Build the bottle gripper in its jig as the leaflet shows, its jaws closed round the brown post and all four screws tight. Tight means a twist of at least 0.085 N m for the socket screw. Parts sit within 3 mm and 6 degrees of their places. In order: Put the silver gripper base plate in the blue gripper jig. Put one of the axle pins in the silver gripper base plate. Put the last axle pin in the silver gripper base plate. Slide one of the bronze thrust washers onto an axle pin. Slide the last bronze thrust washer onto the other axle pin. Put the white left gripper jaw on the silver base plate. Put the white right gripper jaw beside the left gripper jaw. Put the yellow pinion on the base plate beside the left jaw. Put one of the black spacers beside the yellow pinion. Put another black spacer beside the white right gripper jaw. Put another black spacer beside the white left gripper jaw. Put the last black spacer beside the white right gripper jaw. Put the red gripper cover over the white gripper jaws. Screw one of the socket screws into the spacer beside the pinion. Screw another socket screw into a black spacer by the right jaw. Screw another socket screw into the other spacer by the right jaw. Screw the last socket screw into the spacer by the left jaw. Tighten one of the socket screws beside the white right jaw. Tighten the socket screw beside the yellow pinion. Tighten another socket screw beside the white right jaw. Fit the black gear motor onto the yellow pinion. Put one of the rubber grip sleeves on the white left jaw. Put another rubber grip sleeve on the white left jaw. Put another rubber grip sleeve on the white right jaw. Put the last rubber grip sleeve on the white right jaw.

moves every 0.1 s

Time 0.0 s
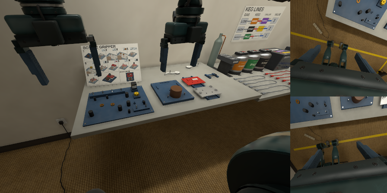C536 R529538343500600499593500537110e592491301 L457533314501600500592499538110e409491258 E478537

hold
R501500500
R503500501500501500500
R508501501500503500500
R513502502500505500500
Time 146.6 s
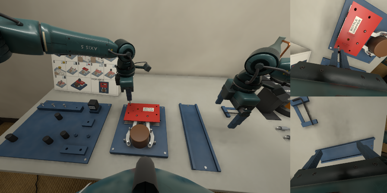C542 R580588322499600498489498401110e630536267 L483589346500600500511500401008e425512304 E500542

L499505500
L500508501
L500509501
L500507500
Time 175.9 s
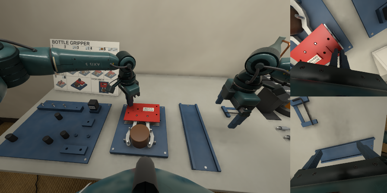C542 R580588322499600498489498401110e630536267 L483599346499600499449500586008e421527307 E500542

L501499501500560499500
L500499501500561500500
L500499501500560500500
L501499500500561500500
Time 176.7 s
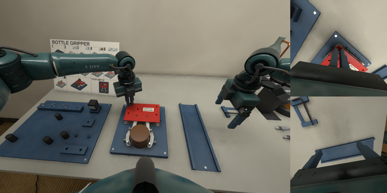C542 R580588322499600498489498401110e630536267 L483599346500600500595500530008e420531307 E500542

L500500500500561500500
L500499500500560500500
L500499500500560500500
L500499500501556500500
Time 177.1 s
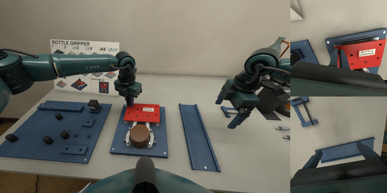C542 R580588322499600498489498401110e630536267 L483599346500600499583499445008e420532307 E500542

L500499500501535500500
L500499500500513500500
hold
hold
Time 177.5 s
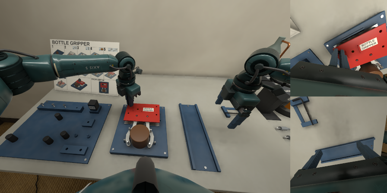C542 R580588322499600498489498401110e630536267 L483599346500600500570500429008e420533307 E500542

L500499500500500500510
L500499500500500500508
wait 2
L500500500
L500496500
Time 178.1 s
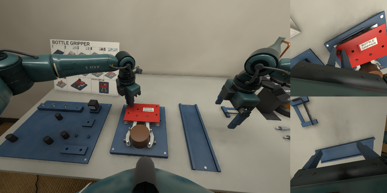C542 R580588322499600498489498401110e630536267 L483599347500600500570500429016e420533307 E500542

L499491500500498500500
L493486500500491500500
L485482500500482500500
L472485501500469500500e479488490
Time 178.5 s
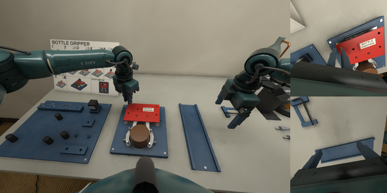C542 R580588322499600498489498401110e630536267 L480594347500600500579500439016e417530306 E500542

L459489502500457500506
L448495502500451500500
L443498502500450500500
L441500502499448500500
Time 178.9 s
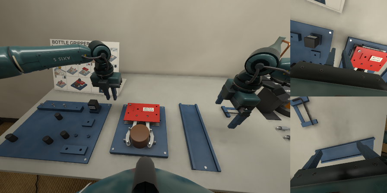C542 R580588322499600498489498401110e630536267 L462590347500600500600500493022e402527298 E500542

L441501502499449500500e468499476
L440503502500448500500e470499475
L440503502500448500500e473501475
L440504502500448500500
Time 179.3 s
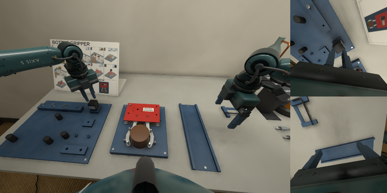C542 R580588322499600498489498401110e630536267 L437591348501600500577500564022e390528288 E500542

L441505503500449500500
L442508502500449501500
L446510502499450501500
L455512502500452500500
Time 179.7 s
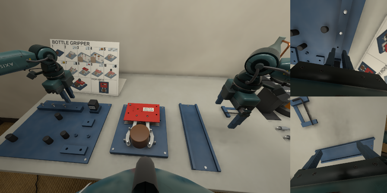C542 R580588322499600498489498401110e630536267 L409594349500600499501501600022e382530279 E500542

L467512501500459500500e494501491
L480512500500471500500e497501496
L491510501500483501500
L497508500500493501500
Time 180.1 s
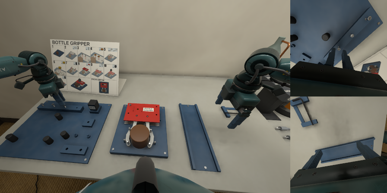C542 R580588322499600498489498401110e630536267 L399599349501600500459501591022e381532277 E500542

hold
L500501500
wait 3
L500500500
hold
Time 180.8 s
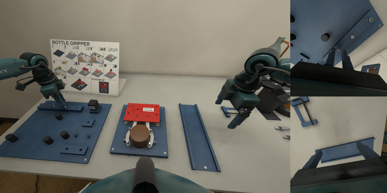C542 R580588322499600498489498401110e630536267 L399601349500600500456500590022e381532277 E500542

L500501500
hold
hold
hold
L500503500
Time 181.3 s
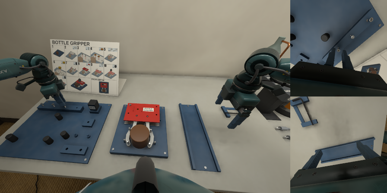C542 R580588322499600498489498401110e630536267 L399601349500600500456500590022e381532277 E500542

L500506500
L500507500
L500505500
L500503500
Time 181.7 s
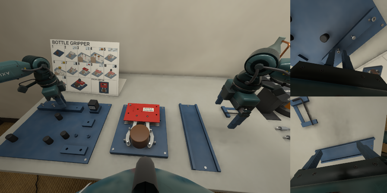C542 R580588322499600498489498401110e630536267 L399603349500600500456500590022e381533278 E500542

hold
hold
L500500500500500500478
hold
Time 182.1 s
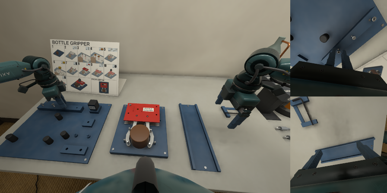C542 R580588322499600498489498401110e630536267 L399604349500600500456500590015e381533278 E500542

hold
hold
hold
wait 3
L500495500
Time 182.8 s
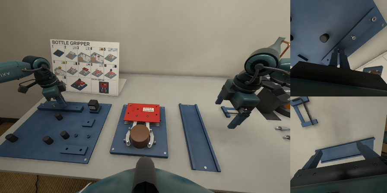C542 R580588322499600498489498401110e630536267 L399604349500600500456500590008e381533278 E500542

L500488500
L500477500
L503470499500497500500
L519469497500484500500
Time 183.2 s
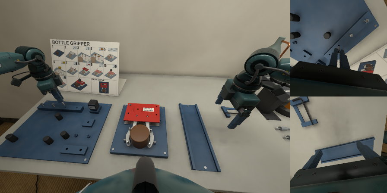C542 R580588322499600498489498401110e630536267 L400593349500600500452500588008e380531277 E500542

L538473494500469500500
L553479492500462500500e509486509
L559484491500461500500e513486514
L562489490499461499500e516487517
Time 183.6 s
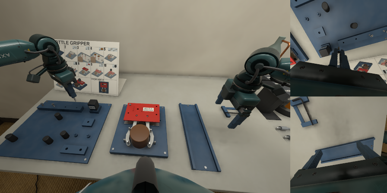C542 R580588322499600498489498401110e630536267 L420585346500600500417500556008e384525280 E500542

L565492490500461499500
L566496489500461499500
L565498490500461499500
L564498490500461500500
